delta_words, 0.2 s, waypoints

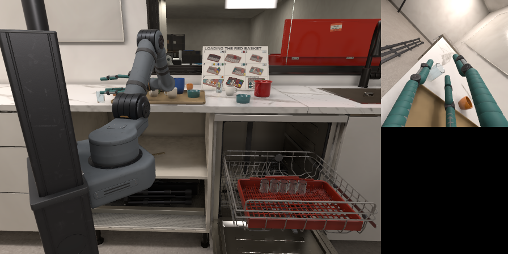R -414 179 1102, -100 6 3, -6 -100 0, 61. Base. Camera 958, 0 33 94, 100 0 0

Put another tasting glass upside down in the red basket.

R left 16 down 11 away 5 tipaway 0 B500500500
